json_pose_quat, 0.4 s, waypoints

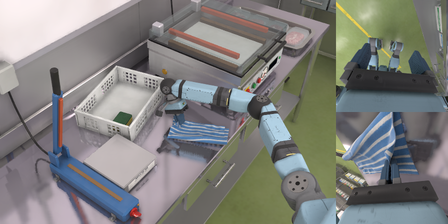R 355 -841 881, -27 35 -90, 71 -55 -43, 3. L 575 -14 1030, 0 0 -100, 0 -100 0, 94. Camera 609 421 2071, -11 -74 -66, -99 15 1
{"right": {"position": [0.355, -0.841, 0.881], "rotation": [0.223, -0.880, -0.416, 0.051], "gripper": 0.003}, "left": {"position": [0.575, -0.014, 1.030], "rotation": [0.000, -1.000, 0.000, 0.000], "gripper": 0.094}}

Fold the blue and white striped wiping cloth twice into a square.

{"right": {"position": [0.356, -0.828, 0.899], "rotation": [0.193, -0.887, -0.418, 0.032], "gripper": 0.001}, "left": {"position": [0.575, -0.014, 1.031]}}
